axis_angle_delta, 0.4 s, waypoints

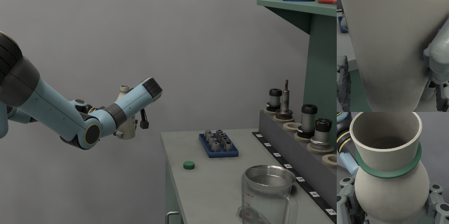R 644 -18 133, 25 79 -55, 95 -31 -1, 69. L 646 -47 68, 31 -92 -25, -95 -32 -1, 104. Camera -439 -1082 599, 75 59 -29, 62 -79 0

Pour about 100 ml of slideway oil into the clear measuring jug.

right position: 0.1 -2.2 0.5; rotation: 0.02 0.02 -1.00 1.5; gripper: 6.0
left position: -1.4 4.0 -0.1
